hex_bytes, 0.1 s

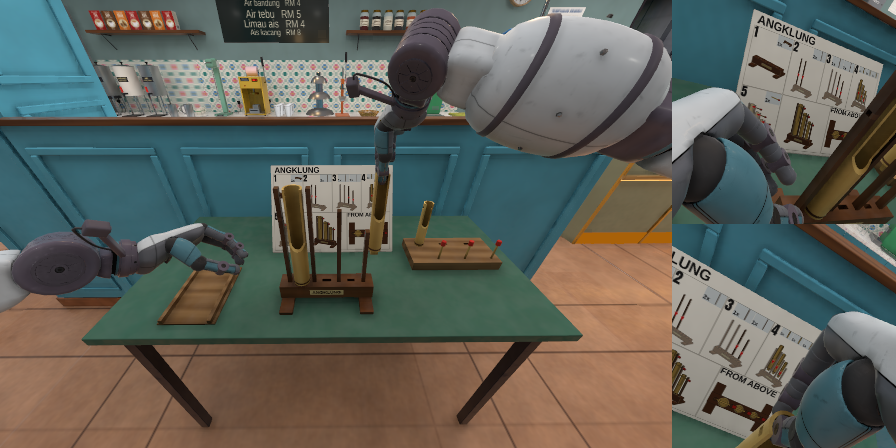R 110 196 517, -2 100 2, 9 -1 100, 0, tips 22 48 153, 25 67 155, 9 56 78. L -225 342 373, 83 56 1, 0 0 -100, 20, tips 21 -38 153, 30 -78 154, 5 -78 155. Base. Head 0 33. Camera 518, 0 55 84, 100 0 0

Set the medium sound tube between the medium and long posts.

9007D7824800800800FF77F68177FE7F77E67FF800800800800800800800800800D51800800800800800800800800800800800800800800
